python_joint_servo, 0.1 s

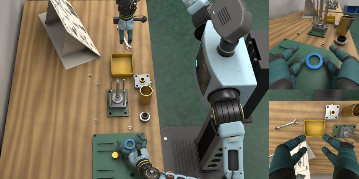R joints 126 61 -113 115 -71 91 141, 416 -241 232, 0 0 -100, 0 100 0, 40, tips 18 -28 131, 19 28 131, -19 28 131, -19 -28 131. L joints -17 53 -3 109 -63 53 -172, 412 196 46, 31 -87 -37, -94 -34 0, 74, tips 18 45 131, 19 -45 131, -19 -29 133, -19 30 134. Torso joints 744. Base. Camera 497 816 1447, -7 -54 -84, -100 6 5
right.servo_j([2.203, 1.059, -1.968, 2.012, -1.235, 1.593, 2.466])
right.gripper.move(0.040)
right.move_thumb(0.018, -0.028, 0.131)
right.move_index(0.019, 0.028, 0.131)
right.move_middle(-0.019, 0.028, 0.131)
right.move_ring(-0.019, -0.028, 0.131)
left.servo_j([-0.299, 0.926, -0.047, 1.901, -1.099, 0.933, -3.010])
left.gripper.move(0.074)
left.move_thumb(0.018, 0.045, 0.131)
left.move_index(0.019, -0.045, 0.131)
left.move_middle(-0.019, -0.029, 0.133)
left.move_ring(-0.019, 0.030, 0.134)
torso.move(0.744)
base.move(0.000, 0.000, 0.000)

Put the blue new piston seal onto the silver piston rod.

right.move_middle(-0.019, 0.027, 0.131)
left.servo_j([-0.306, 0.944, -0.028, 1.928, -1.094, 0.929, -2.982])
left.move_middle(-0.019, -0.016, 0.131)
left.move_ring(-0.019, 0.018, 0.132)
